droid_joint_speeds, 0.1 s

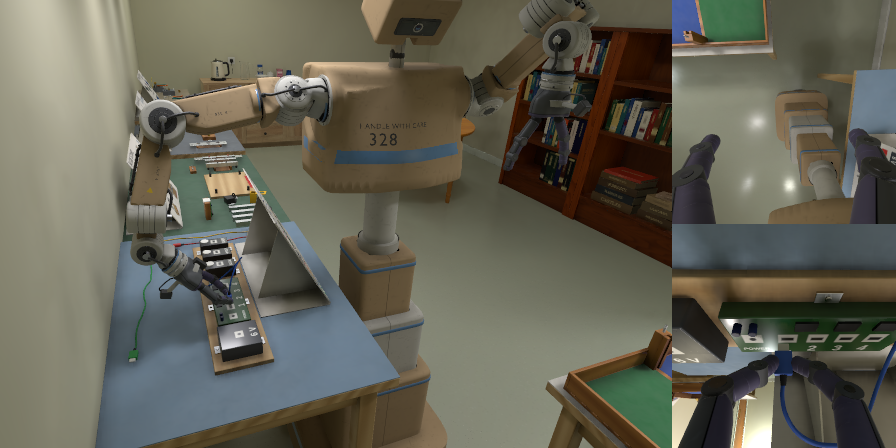R joints 37 87 -102 79 -30 50 -93, 119 -475 67, -2 68 -73, -100 2 4, 9, tips 0 -12 146, 0 14 146. L joints 137 11 -111 86 -84 46 -111, 380 152 450, 0 0 -100, 0 -100 0, 126, tips 0 75 146, 0 -74 147. Torso joints 629. Base. Camera 1049 -574 705, -84 34 -43, 36 93 4

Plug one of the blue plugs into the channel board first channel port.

[0.00, 0.00, 0.00, 0.00, 0.00, 0.00, 0.00, 1.00, 0.000, 0.000, 0.000, 0.000, 0.000, -0.010, 0.00, 0.00, 0.00, 0.00, 0.00, 0.00, 0.00, 0.00, 0.000, 0.000, 0.000, 0.000, 0.000, 0.000, 0.000, 0.000, 0.000, 0.00]
